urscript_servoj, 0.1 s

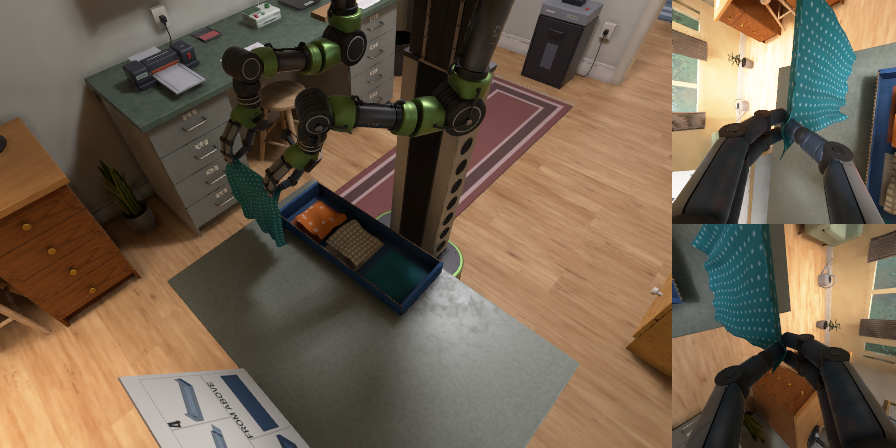R joints -1 -5 114 5 -104 -2, 533 -168 262, 71 11 -70, 70 2 71, 0, tips 0 -7 147, 12 6 148, -12 4 148. L joints -26 1 107 10 -98 18, 528 8 261, 69 -30 -66, -70 -2 -71, 0, tips 0 6 146, 12 -5 148, -12 -5 147. Torso joints 839. Base. Camera 848 657 950, -39 -51 -77, -74 67 -7
servoj([-0.0145, -0.0820, 1.9899, 0.0922, -1.8120, -0.0423]) # right
rq_move(255) # right
set_thumb([0.000, -0.007, 0.147]) # right
set_index([0.012, 0.006, 0.148]) # right
set_middle([-0.012, 0.004, 0.148]) # right
servoj([-0.4608, 0.0204, 1.8706, 0.1671, -1.7177, 0.3098]) # left
rq_move(255) # left
set_thumb([0.000, 0.006, 0.146]) # left
set_index([0.012, -0.005, 0.148]) # left
set_middle([-0.012, -0.005, 0.147]) # left
set_torso([0.839])
set_base([0.000, 0.000, 0.0000])

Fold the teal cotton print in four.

servoj([-0.0174, -0.0788, 1.9865, 0.0904, -1.8186, -0.0396]) # right
set_thumb([0.000, 0.005, 0.141]) # right
set_index([0.012, -0.004, 0.144]) # right
set_middle([-0.012, -0.006, 0.144]) # right
servoj([-0.4654, 0.0242, 1.8647, 0.1721, -1.7205, 0.3166]) # left
rq_move(254) # left
set_thumb([0.000, -0.004, 0.141]) # left
set_index([0.012, 0.004, 0.143]) # left
set_middle([-0.012, 0.004, 0.144]) # left
set_base([0.000, 0.000, 0.0001])
